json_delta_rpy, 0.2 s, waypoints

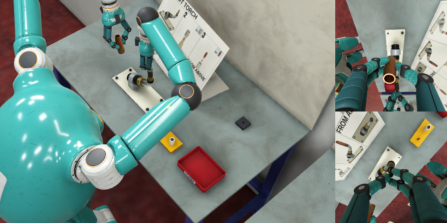R 442 85 1025, 0 1 -100, -75 -66 0, 0, tips 0 -9 145, 12 9 147, -12 0 143. L 414 243 1028, 0 -26 -97, 100 0 0, 13, tips 0 16 145, 12 -13 146, -12 -16 146. Base. Camera -131 -826 2233, 35 47 -81, 82 -57 2

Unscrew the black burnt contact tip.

{"right": {"position": {"x": 0.0, "y": -2.0, "z": -1.2}, "rotation": {"roll": -0.2, "pitch": -0.2, "yaw": 8.4}, "thumb": {"thumb_x": 0.0, "thumb_y": 11.0, "thumb_z": -5.3}, "index": {"index_x": 0.0, "index_y": -15.4, "index_z": -6.8}, "middle": {"middle_x": 0.0, "middle_y": -1.5, "middle_z": -0.8}}, "left": {"position": {"x": 0.5, "y": -0.3, "z": 0.2}, "rotation": {"roll": 0.5, "pitch": -0.1, "yaw": 0.0}, "grip": 0.00, "thumb": {"thumb_x": 0.0, "thumb_y": -30.7, "thumb_z": -17.7}, "index": {"index_x": 0.0, "index_y": 22.1, "index_z": -10.3}, "middle": {"middle_x": 0.0, "middle_y": 27.3, "middle_z": -13.2}}, "base": {"forward": -0.7, "left": -0.3, "turn_left": 0.0}}
